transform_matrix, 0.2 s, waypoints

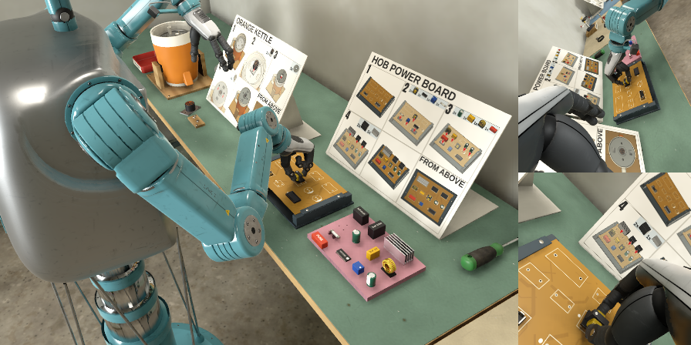R 480 -39 57, 2 0 -100, 100 2 2, 6, tips 16 32 123, 16 62 125, 6 45 63. L 413 285 262, 0 0 -100, -42 91 0, 96, tips 15 12 123, 21 -106 124, 4 -106 125. Base. Camera -37 -891 808, 35 72 -60, 87 -48 -8
right matrix: -0.020 1.000 0.017 0.480 1.000 0.020 0.002 -0.039 0.002 0.017 -1.000 0.057; gripper: 0.006; thumb: 0.016 0.032 0.123; index: 0.016 0.062 0.125; middle: 0.006 0.045 0.063
left matrix: -0.909 -0.418 0.004 0.413 -0.418 0.909 0.001 0.285 -0.004 -0.001 -1.000 0.262; gripper: 0.096; thumb: 0.015 0.012 0.123; index: 0.021 -0.106 0.124; middle: 0.004 -0.106 0.125
base: 0.000 0.000 0.000

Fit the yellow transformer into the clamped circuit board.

right matrix: -0.015 1.000 0.014 0.480 1.000 0.015 -0.008 -0.039 -0.008 0.014 -1.000 0.055; gripper: 0.000; thumb: 0.017 0.044 0.120; index: 0.018 0.051 0.122
left matrix: -0.907 -0.422 0.002 0.412 -0.422 0.907 0.000 0.284 -0.002 -0.001 -1.000 0.262
base: 0.000 0.001 0.000
